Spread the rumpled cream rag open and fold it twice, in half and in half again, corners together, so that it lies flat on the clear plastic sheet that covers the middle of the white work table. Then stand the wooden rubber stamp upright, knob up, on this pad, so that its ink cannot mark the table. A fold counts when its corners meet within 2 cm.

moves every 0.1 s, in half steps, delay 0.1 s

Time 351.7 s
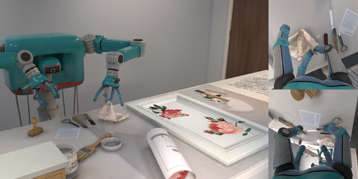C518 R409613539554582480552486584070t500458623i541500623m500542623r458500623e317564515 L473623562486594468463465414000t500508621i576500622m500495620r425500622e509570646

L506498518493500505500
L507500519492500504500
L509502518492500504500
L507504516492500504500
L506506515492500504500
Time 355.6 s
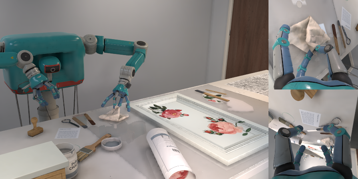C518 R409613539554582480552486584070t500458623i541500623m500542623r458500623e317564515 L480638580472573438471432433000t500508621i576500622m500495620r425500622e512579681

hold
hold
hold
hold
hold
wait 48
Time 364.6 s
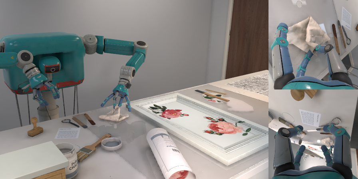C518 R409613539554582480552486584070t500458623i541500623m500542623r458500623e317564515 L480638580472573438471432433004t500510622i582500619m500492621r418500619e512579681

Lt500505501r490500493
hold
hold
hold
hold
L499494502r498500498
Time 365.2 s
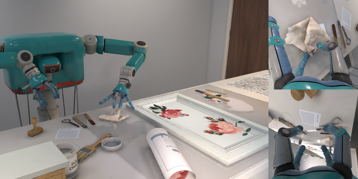C518 R409613539554582480552486584070t500458623i541500623m500542623r458500623e317564515 L480638580472573438471432433025t500520623i596500609m500481623r405500610e512579681

hold
hold
hold
L502496504
L503496505
L505498507
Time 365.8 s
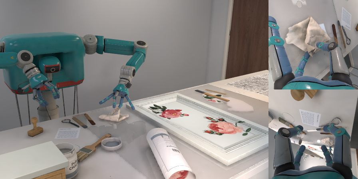C518 R409613539554582480552486584070t500458623i541500623m500542623r458500623e317564515 L480637580472573438471432432025t500520623i596500609m500481623r405500610e512578681

L504500508
L505502509
L507500511
L507500511
L507498511
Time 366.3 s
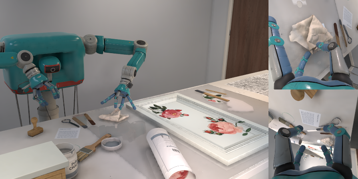C518 R409613539554582480552486584070t500458623i541500623m500542623r458500623e317564515 L482638582472573438471432433025t500520623i596500609m500481623r405500610e512578683

L505496512
L505496512
L505496512
L507496514
L506496515
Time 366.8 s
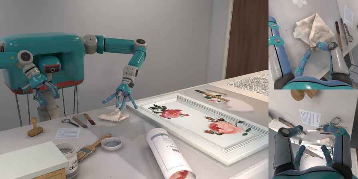C518 R409613539554582480552486584070t500458623i541500623m500542623r458500623e317564515 L484638585472573438471432433025t500520623i596500609m500481623r405500610e512576686

L504496514
L504496511
L502496510
L501494508
L502494507
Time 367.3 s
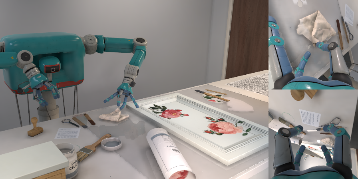C518 R409613539554582480552486584070t500458623i541500623m500542623r458500623e317564515 L485638588472573438471432433025t500520623i596500609m500481623r405500610e511575689

hold
hold
hold
L500492500503502497500t500497499m500504499r499500499
L500488500507504495500t500493497i497500503m500509496r501500501
L498484499508506494500t500498499i500500499m500503499r499500499
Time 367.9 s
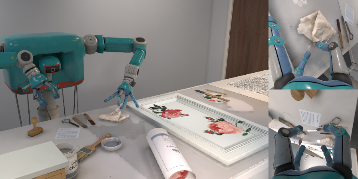C518 R409612539554582480552486584070t500458623i541500623m500542623r458500623e317564515 L486637589472574439470433432024t500519623i596500609m500481623r405500610e511574690

L500484497509506492500t500501501m500498501r498500498
L498482496512506492500m500496502
L498480496513506490500i503500497r497500497
L498480496515508489500i503500497
L497480497517508488500
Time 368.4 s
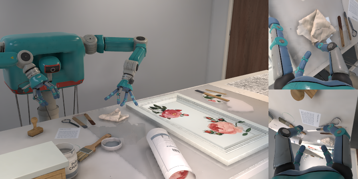C518 R409613539554582480552486584070t500458623i541500623m500542623r458500623e317564515 L486634588475582448462442428021t500518623i593500611m500483623r406500611e512572685

L497484495517508488500
L495488493517510488500
L493490489519510487500e502490450
L493490486520510485500
L488492483521510484500
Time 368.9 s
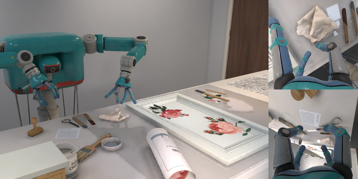C518 R409612539554582480552486584070t500458623i541500623m500542623r458500623e317564515 L485631586481592465449460423022t500518623i593500612m500483623r406500610e513570675

L487496481521510484500
L487494481521512484500
L487494481521512484500
L487494484520510485500
L489496488520510485500
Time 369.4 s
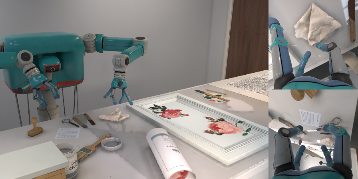C518 R409613539554582480552486584070t500458623i541500623m500542623r458500623e317564515 L482631582493599486437484424022t500518623i593500612m500482623r406500610e512569657

L494498495517508488500
L497502497512506492500
L498506499509504492500
L500510500509504492500
L499512502508504494500
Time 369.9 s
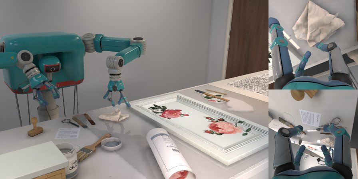C518 R409613539554582480552486584070t500458623i541500623m500542623r458500623e317564515 L481632580503600500431502427022t500518623i593500612m500482623r406500610e509568646

L497512500507504495500
L500512500507504495500
L500510500507504495500
L499508502505504497500
L499508502504502495500
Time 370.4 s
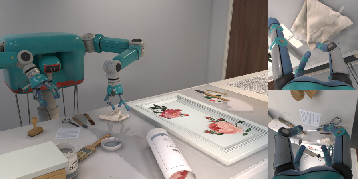C518 R409613539554582480552486584070t500458623i541500623m500542623r458500623e317564515 L481636580508599507429511431022t500518623i593500612m500482623r406500610e507570641

hold
hold
hold
L500496503
L502496504
L503496505
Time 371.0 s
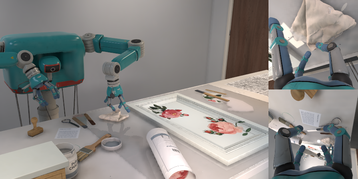C518 R409613539554582480552486584070t500458623i541500623m500542623r458500623e317564515 L481637580510599509428514432022t500518623i593500612m500482623r406500610e506570640

L503496505
L505496507
L506496508
L506496508
L505496509
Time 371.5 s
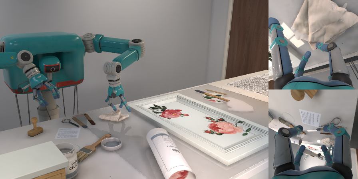C518 R409613539554582480552486584070t500458623i541500623m500542623r458500623e317564515 L483637581510599509428514431022t500518623i593500612m500482623r406500610e507570642

L505496509
L505496509
L506498508
L505498507
L504498508
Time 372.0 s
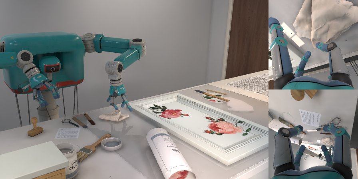C518 R409613539554582480552486584070t500458623i541500623m500542623r458500623e317564515 L485637583510599509428514432022t500518623i593500612m500482623r406500610e508570644

L504500508
L503500505
L502498504
hold
hold
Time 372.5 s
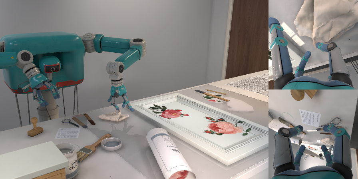C518 R409613539554582480552486584070t500458623i541500623m500542623r458500623e317564515 L486638585510599509428514432022t500518623i593500612m500482623r406500610e508570645

hold
L502498501
L502498504
L502500504
L502500504
L502502504
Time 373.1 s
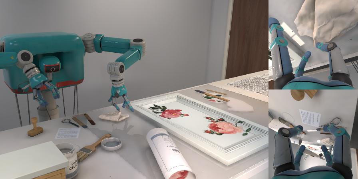C518 R409613539554582480552486584070t500458623i541500623m500542623r458500623e317564515 L486639585510599509428514431022t500518623i593500612m500482623r406500610e509570646

L502502504
L502502504
L502502504
L502502504
L502502504
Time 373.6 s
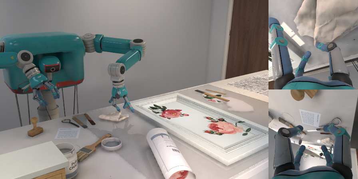C518 R409613539554582480552486584070t500458623i541500623m500542623r458500623e317564515 L487640586510599509428514432022t500518623i593500612m500482623r406500610e509571647

L502502504
L500502503
L500500503
hold
L500498500
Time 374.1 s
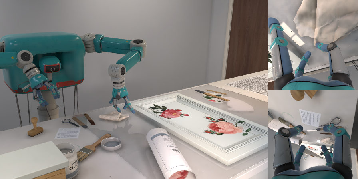C518 R409613539554582480552486584070t500458623i541500623m500542623r458500623e317564515 L488642586510599509428514432022t500518623i593500612m500482623r406500610e509571647

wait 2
L499496502
hold
L499494502
L500492503
L500488503
L499486502
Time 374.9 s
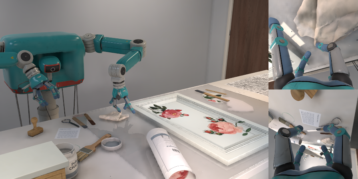C518 R409613539554582480552486584070t500458623i541500623m500542623r458500623e317564515 L488641586510599509428514432022t500518623i593500612m500482623r406500610e509571647

L499484502
L500482503
L502478504
L502476504
L502478504
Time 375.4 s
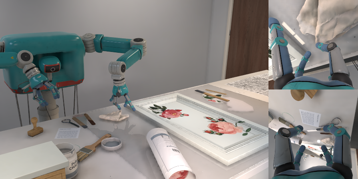C518 R409613539554582480552486584070t500458623i541500623m500542623r458500623e317564515 L488638587510599509428514432022t500518623i593500612m500482623r406500610e509569648

L503478503
L503480503
L502482504
hold
hold
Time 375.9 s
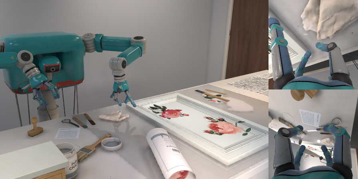C518 R409613539554582480552486584070t500458623i541500623m500542623r458500623e317564515 L489633587510599509428514432022t500518623i593500612m500482623r406500610e510567649

hold
R494498498500498500500t500503500i495500500m500496500r504500500
R487498494499494502500t500513498i482500496m500482496r518500496
R482498490499492504500t500505499i493500499m500493499r507500499
R481500489498490506500t500499501i503500501m500502501r498500501
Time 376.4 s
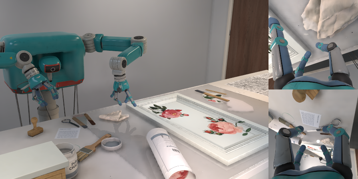C518 R408613539554582481551487585061t500462623i536500623m500537623r463500623e315563515 L489633587510599509428514432022t500518623i593500612m500482623r406500610e510567649

R477500486498488506500t500495501i508500502r492500502
R473498485498488506500i506500501
R472500484496488507500
R472500484496486507500
R471500481496484507500
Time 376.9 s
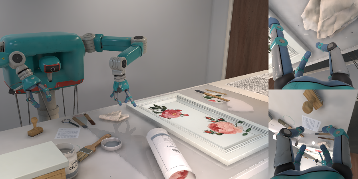C518 R401614535551585484542491590063t500462623i538500623m500538623r462500623e308561516 L489633587510599509428514432022t500518623i593500612m500482623r406500610e510567649

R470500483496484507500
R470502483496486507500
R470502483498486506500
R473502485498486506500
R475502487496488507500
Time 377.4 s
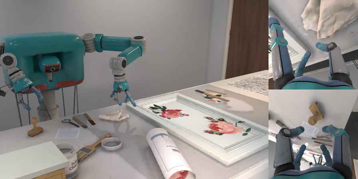C518 R394615530547588489528496596063t500462623i539500623m500538624r461500623e299558518 L489633587510599509428514432022t500518623i593500612m500482623r406500610e510567649

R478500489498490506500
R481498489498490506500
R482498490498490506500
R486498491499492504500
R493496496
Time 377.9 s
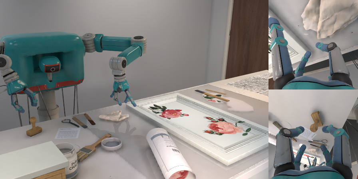C518 R388616526543590492518500598063t500462623i539500623m500538624r461500623e294557520 L489633587510599509428514432022t500518623i593500612m500482623r406500610e510567649

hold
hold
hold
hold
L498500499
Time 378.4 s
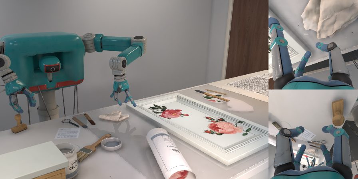C518 R387616526542590493517500599063t500462623i539500623m500538624r461500623e293556520 L489633587510599509428514432022t500518623i593500612m500482623r406500610e510567649

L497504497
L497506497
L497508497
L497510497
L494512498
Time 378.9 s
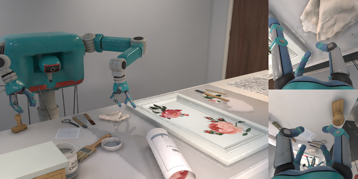C518 R387616526542590493517500599063t500462623i539500623m500538624r461500623e293556520 L489635587510599509428514432022t500518623i593500612m500482623r406500610e510568648

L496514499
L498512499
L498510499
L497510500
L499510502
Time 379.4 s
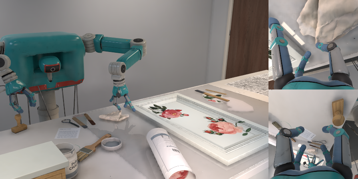C518 R387616526542590493517500599063t500462623i539500623m500538624r461500623e293556520 L488639586510599509428514432022t500518623i593500612m500482623r406500610e509570647

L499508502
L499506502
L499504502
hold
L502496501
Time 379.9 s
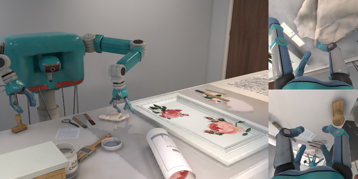C518 R387616526542590493517500599063t500462623i539500623m500538624r461500623e293556520 L488642586510599509428514432022t500518623i593500612m500482623r406500610e509572647

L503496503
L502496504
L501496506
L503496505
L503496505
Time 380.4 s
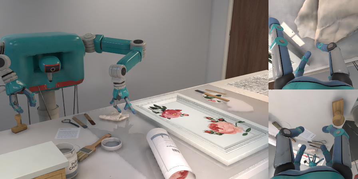C518 R387616526542590493517500599063t500462623i539500623m500538624r461500623e293556520 L489642586510599509428514432022t500518623i593500612m500482623r406500610e509572647

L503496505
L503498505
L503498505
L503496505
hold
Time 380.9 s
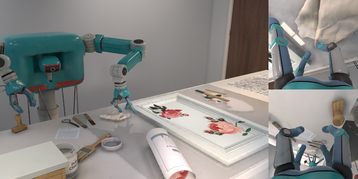C518 R387616526542590493517500599063t500462623i539500623m500538624r461500623e293556520 L490642587510599509428514432022t500518623i593500612m500482623r406500610e510572649

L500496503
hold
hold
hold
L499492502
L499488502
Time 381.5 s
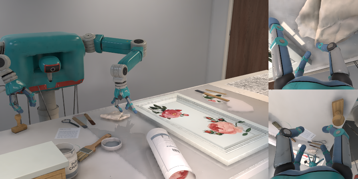C518 R387616526542590493517500599063t500462623i539500623m500538624r461500623e293556520 L490642588510599509428514432022t500518623i593500612m500482623r406500610e510572649

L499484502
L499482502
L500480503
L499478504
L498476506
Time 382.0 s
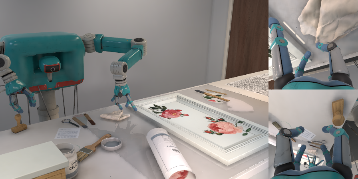C518 R387616526542590493517500599063t500462623i539500623m500538624r461500623e293556520 L490638588510599509428514432022t500518623i593500612m500482623r406500610e510570650

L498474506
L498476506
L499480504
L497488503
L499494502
